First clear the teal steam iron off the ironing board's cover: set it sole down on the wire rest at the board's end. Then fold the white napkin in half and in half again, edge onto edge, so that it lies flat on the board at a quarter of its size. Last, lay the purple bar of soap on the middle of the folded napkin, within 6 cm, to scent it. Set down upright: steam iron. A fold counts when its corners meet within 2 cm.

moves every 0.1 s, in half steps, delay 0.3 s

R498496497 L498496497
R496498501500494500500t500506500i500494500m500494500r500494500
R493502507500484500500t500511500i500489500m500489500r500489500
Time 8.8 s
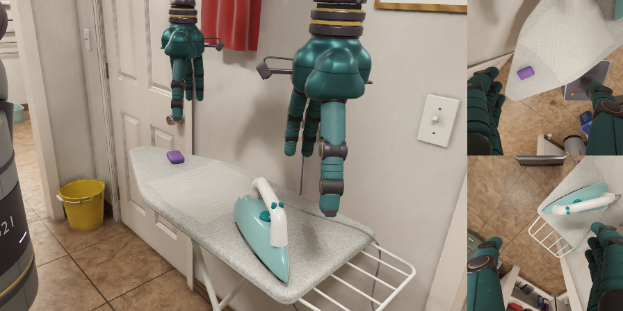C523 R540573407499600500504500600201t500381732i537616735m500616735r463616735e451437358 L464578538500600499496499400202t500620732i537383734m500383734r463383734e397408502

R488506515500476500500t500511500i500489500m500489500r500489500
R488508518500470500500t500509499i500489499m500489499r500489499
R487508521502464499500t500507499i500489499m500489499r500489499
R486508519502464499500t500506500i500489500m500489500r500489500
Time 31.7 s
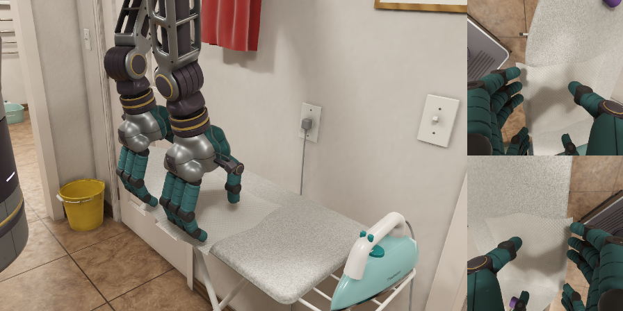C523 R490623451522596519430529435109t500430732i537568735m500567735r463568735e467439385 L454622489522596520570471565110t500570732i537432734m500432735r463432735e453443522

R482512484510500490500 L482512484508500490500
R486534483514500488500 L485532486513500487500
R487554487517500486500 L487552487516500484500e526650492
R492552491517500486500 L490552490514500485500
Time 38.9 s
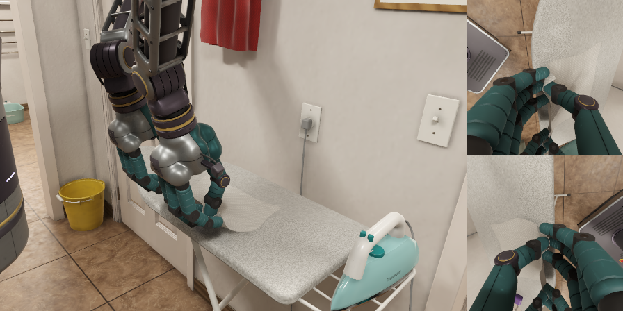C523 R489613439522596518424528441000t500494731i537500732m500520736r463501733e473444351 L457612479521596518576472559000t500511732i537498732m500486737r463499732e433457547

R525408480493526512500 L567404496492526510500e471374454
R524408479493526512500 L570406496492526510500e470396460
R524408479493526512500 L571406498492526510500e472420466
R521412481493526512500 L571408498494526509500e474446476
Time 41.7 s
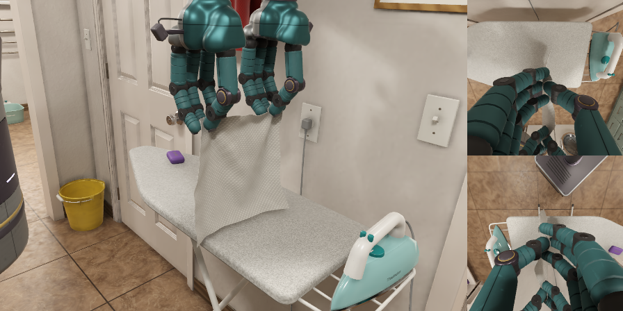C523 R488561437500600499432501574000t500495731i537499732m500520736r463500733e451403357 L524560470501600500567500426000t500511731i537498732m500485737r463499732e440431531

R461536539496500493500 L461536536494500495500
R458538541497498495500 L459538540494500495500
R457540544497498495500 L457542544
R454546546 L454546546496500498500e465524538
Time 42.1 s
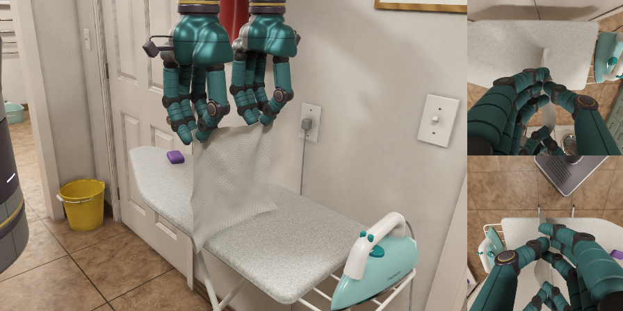C523 R482569443502600497433504574000t500495731i537499732m500520736r463500733e453406366 L519568476503600497567496426000t500510731i537498732m500485737r463499732e435433536

R450552551501500497500 L450552551e462528540
R448556555501500497500 L446556556499500498500e461528539
R444556560501500497500 L444558557499500498500
R443554558498500497500e492542585 L444556557
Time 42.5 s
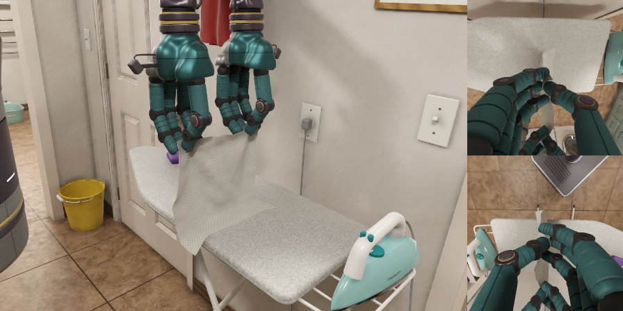C523 R472581454505600494432508573000t500495730i537499732m500520736r463500733e452411385 L508580487506600494567492426000t500510731i537498732m500485737r463499732e424436546

R443552558e490544584 L441552559499500498500
R441550559e485542581 L441548559
R438546562e481542578 L438544562499498498500
R437540564503498498500e477540573 L438542562
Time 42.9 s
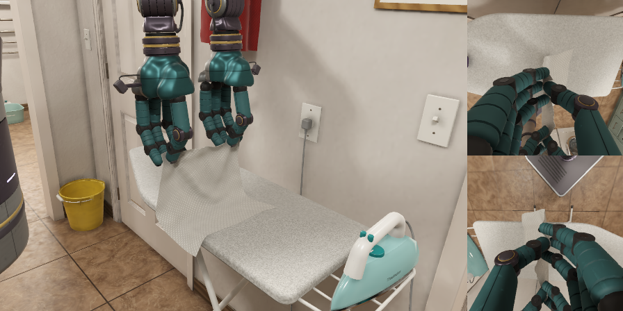C523 R460594467506599491433511573000t500495730i537499732m500520736r463500733e450420404 L497593500507600493567490426000t500510731i537498732m500485737r463499732e415440554

R437534567e473540571 L437536567500500500500
R438532566e473540567 L437532567
R445528562e476540557 L445528562501500502500
R462522550 L462522550
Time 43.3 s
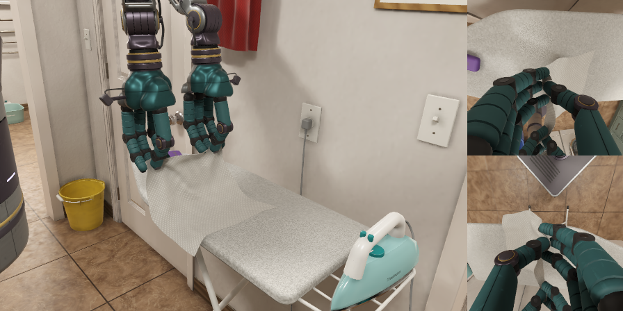C523 R447604481507599491433511573000t500495730i537499732m500520736r463500733e444428421 L484603514508599492567489427000t500510731i537498732m500485737r463499732e403442560

R510506515507500503500 L508506516505500504500
R557488481509500506500 L557488481508500504500
R576480465510500508500 L576480465509500506500
R564484469 L562482470506498505500e560520481
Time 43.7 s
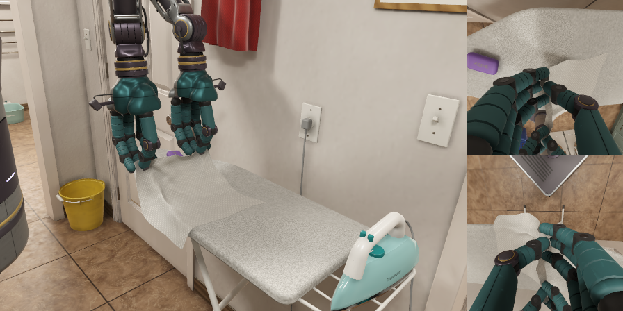C523 R441609491507599491433511573000t500495730i537500732m500521736r463500733e441434429 L477608524507599492567489426000t500510731i537498732m500485737r463499732e398444562

R532490483504500502500 L532488483504500502500e535520491
R504494495 L507492496
L494496499
L496496498
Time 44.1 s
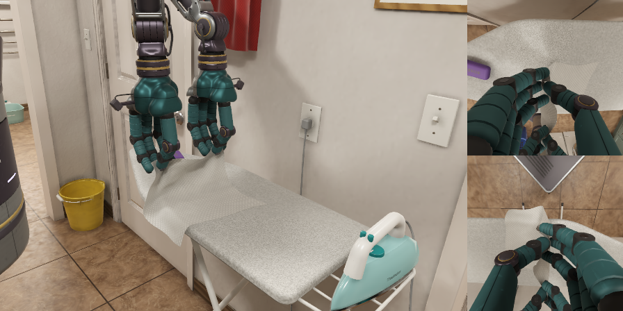C523 R453607487503600496432505573000t500495730i537499732m500520736r463500733e449434419 L490606520503600496568494427000t500510731i537498732m500485737r463499732e407446559

R499496496
hold
hold
R499496496 L499496496
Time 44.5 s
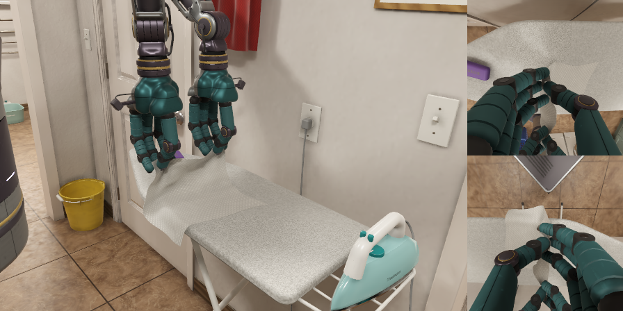C523 R453606487504600496432505573000t500495730i537499732m500521736r463500733e450434417 L490606520504600496567494426000t500510731i537498732m500485737r463499732e409447559

R499496496500502500500
L499496498
hold
hold
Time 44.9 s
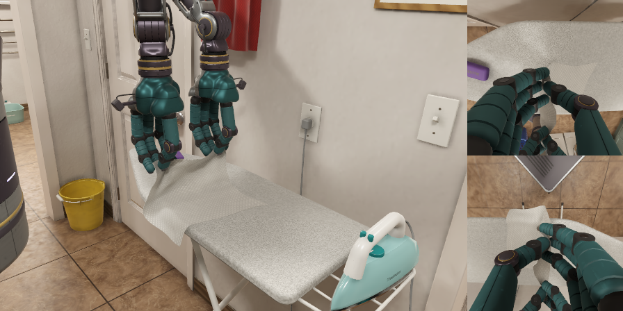C523 R454606486503600496432505574000t500495730i537499732m500521736r463500733e450433417 L490606519504600496568495426000t500510731i537498732m500485737r463499732e410447559

hold
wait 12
R479502515498500497500 L477500513499500498500
R458508531497500495500 L457506529496500498500
R439510546496500493500 L441510545494500495500
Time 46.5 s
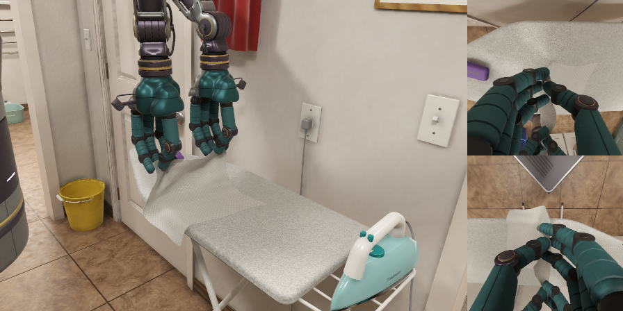C523 R454606486503600496433505574000t500495730i537499732m500521736r463500733e450434417 L490606519504600496568494426000t500510731i537498732m500485737r463499732e409447559

R437510550496500493500 L437510550494500495500
R443506551 L441506552e432504524
R448504548 L448504548
R459500543 L458502541500500500500
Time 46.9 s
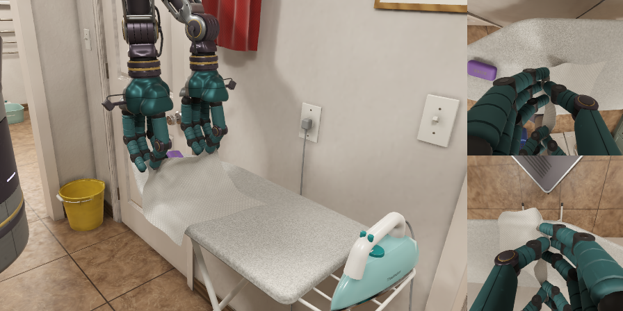C523 R445609493506600493433509574000t500495730i537499732m500521736r463500732e444435425 L482608526506600494567491427000t500510731i537498732m500485737r463499732e402445561

R463500535 L466500535
R479500519 L476498521
R492498506 L490498507
hold
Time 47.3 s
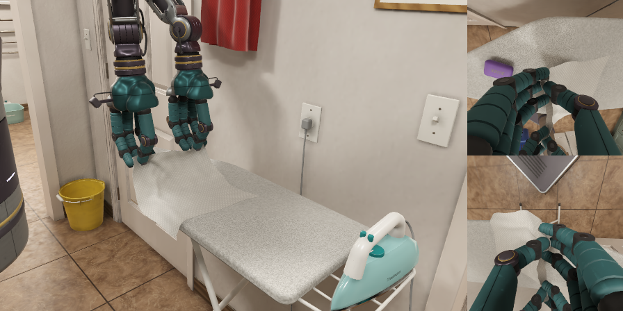C523 R435610503508599492433511574000t500495730i537499732m500521736r463500732e436438436 L472609536508599492567489427000t500510731i537498732m500485737r463499732e390444565

hold
hold
R496496498 L496496498
R494496499
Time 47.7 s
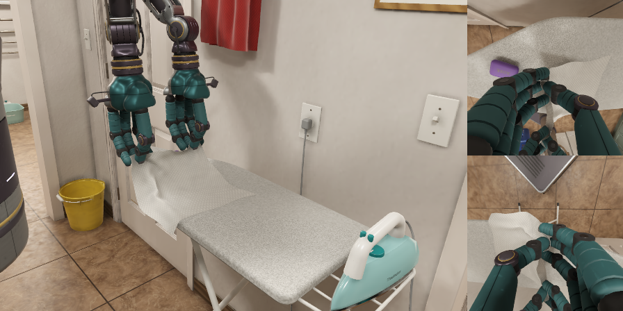C523 R433610505508599492433511574000t500495730i537499732m500521736r463500732e435439438 L470610538508599492567489427000t500510731i537498732m500485737r463499732e387444565

R491496501 L494496499
L494496499
hold
hold
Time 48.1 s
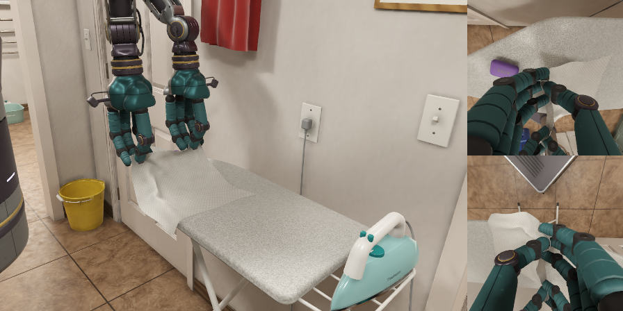C523 R433610506507599493433510574000t500495730i537499732m500521736r463500732e435439438 L469610538507599492567489427000t500510731i537498732m500485737r463499732e387444565

hold
hold
hold
hold
hold
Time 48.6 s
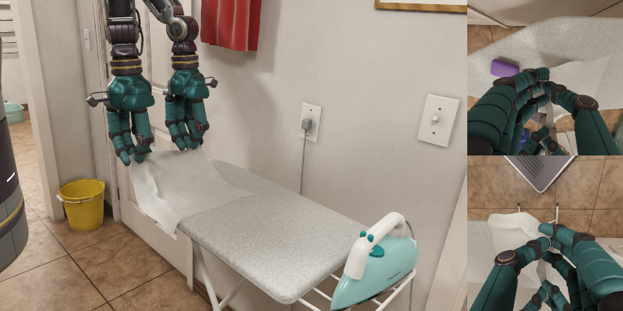C523 R433610506507599493433510574000t500495730i537499732m500521736r463500732e434439438 L469610539507599492567489427000t500510731i537498732m500485737r463499732e387444565

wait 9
R514498481501500502500 L516498477501500502500
R532500461505500504500 L537498455505500504500
R546502447507500507500 L555500438506500505500
R550500442507500507500 L560498432508500504500e580524479
R547500441507500507500 L559500431509500506500e584530477
R545502445507500507500e558510432 L557500435509500506500
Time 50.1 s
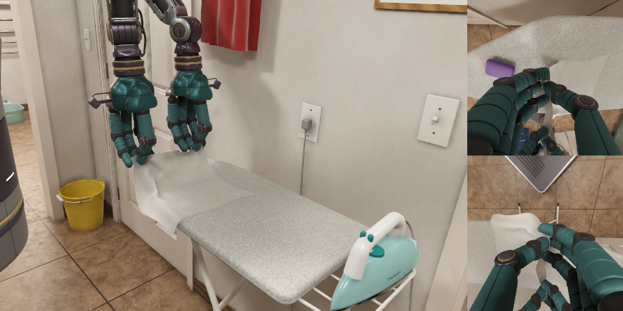C523 R437611501506600495433508574000t500495730i537499732m500521736r463500732e440438432 L474610533506600494567492427000t500510731i537498732m500485737r463499732e397445563

R546506447507500507500e556518430 L557504437506500505500
R545512445506500508500e553524432 L554510437506500505500
R543522449508502509500e556534426 L548520443508500504500
R539530451512502511500 L542528452509500503500
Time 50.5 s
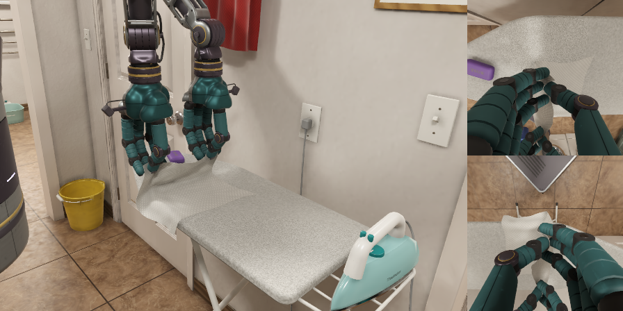C523 R448612490500600501432500574000t500495730i537499732m500520736r463500732e452437417 L487611520501600499568499427000t500510731i537498732m500485737r463499732e414451557

R533542456515500514500 L532540459508502504500
R531544460516500513500 L530544463508502504500
R525542466512500511500 L525540469507500503500
R521536474509500506500 L518532473506500501500
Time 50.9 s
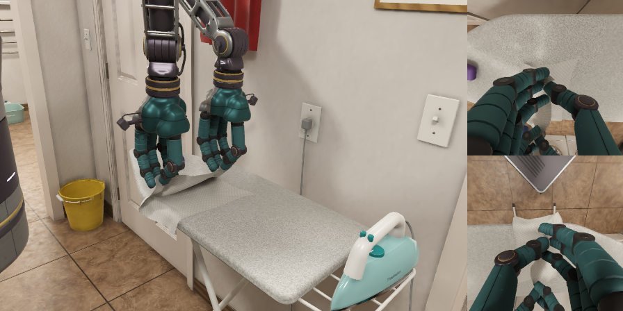C523 R457618480493599508433489573000t500495730i537499732m500520736r463500732e464446400 L498617509495600504568506427000t500510731i537498732m500485737r463499732e431460549

R516532477508502504500 L516528477
R514526478507502503500 L514526481502500499500
R509514484 L508514487502500499500
R503502493
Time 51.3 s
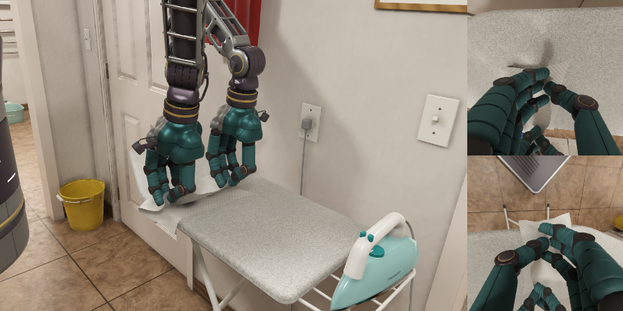C523 R462627474485598516434478572000t500495730i537499732m500520736r463500732e472458386 L503627503492599508567512427000t500510731i537498732m500485737r463499732e441468543

hold
L494496499
hold
L499496498
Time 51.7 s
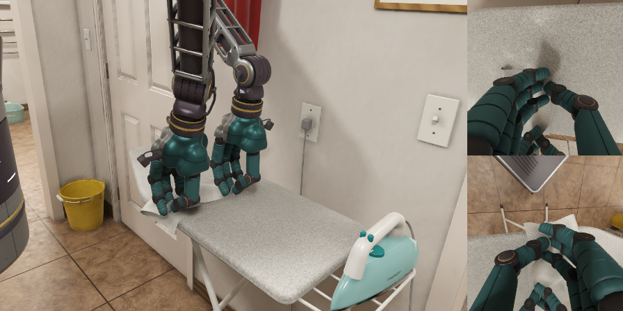C523 R464630472484597518435475572000t500495730i537499732m500520736r463500732e473460383 L505630501491599509567513427000t500510731i537498732m500485737r463499732e443470541

R499498498
R499498498 L502494499
hold
L499496498
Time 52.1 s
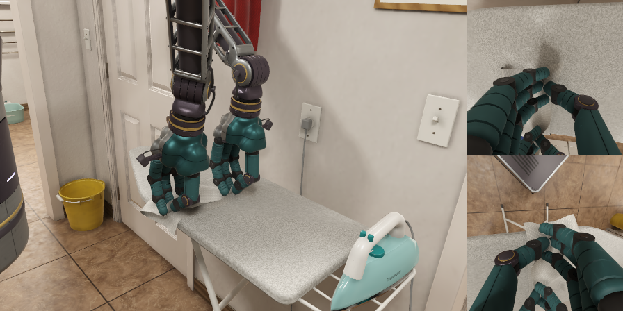C523 R464630472484597518435476572000t500495730i537499732m500520736r463500732e473460383 L505630501492599509567512427000t500510731i537498732m500485737r463499732e443470541

hold
hold
R499494496t500504498i500504501m500492497r500503501 L499492496t500494497i500497501m500511496r500497501
R503492493t500488500i500518502m500502498r500517502 L503490493t500508499i500484502m500497497r500483502
R507490488t500475501i500525501m500513498r500524501 L508490490t500521500i500473502m500482498r500469502
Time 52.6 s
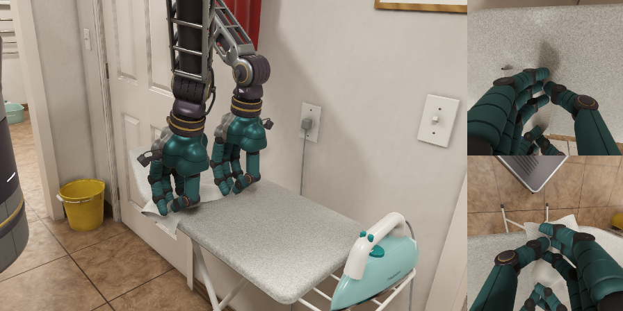C523 R464630472484597518435476572000t500495730i537499732m500520736r463500732e473460383 L505630501492599509567512427000t500510731i537498732m500485737r463499732e443470541

R508490487t500467501i500531501m500517499r500531501 L509492489t500521501i500478501m500481498r500476501e507516496
R510492486t500476501i500523501m500515500r500523501 L514490488t500524501i500481500m500482499r500482500
R510490486t500484501i500515501r500516501 L517490493i500487500m500490499r500488500
R509488484r500507500 L520488494
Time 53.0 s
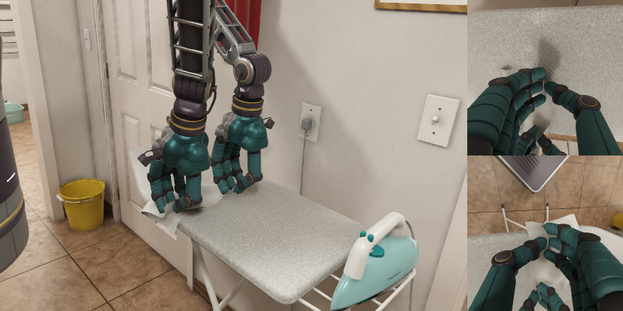C523 R465629471484597518435476572008t500486730i537514733m500523734r463513734e473460382 L507629500492599509567512427007t500517731i537484734m500481735r463484734e443470541

R509484484 L520482494
R505478489495500496500 L519476499498500497500
R501472497490500492500 L513472505497500495500
R493460507487500487500 L500460510493500493500
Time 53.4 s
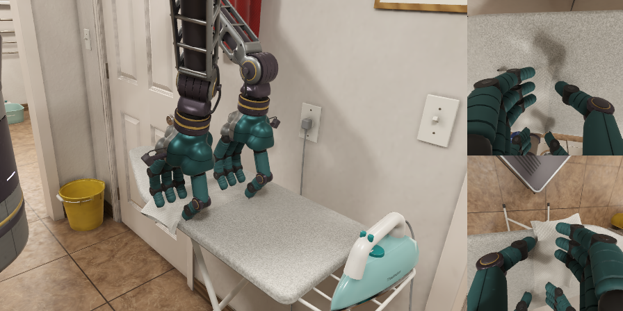C523 R468628468484597518435476572049t500461732i537537734m500538734r463537735e474458378 L511627498492599509567512427049t500540732i537463734m500463734r463463734e445471539

R486450512483498485500 L491452511492500491500
R485450513483498485500 L487452513493500493500
R483462511486500490500 L490462510494500495500
R491480504 L493480504
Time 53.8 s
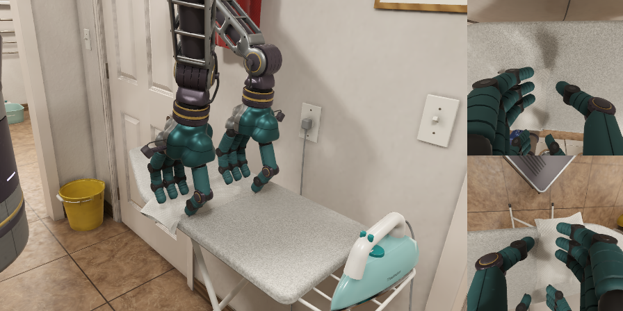C523 R469622467490599512434485573049t500460732i537538735m500538734r463538734e468446389 L514621500495600506568507427050t500540732i537463734m500462734r463462734e440465543

L498492501
hold
R499496498
hold
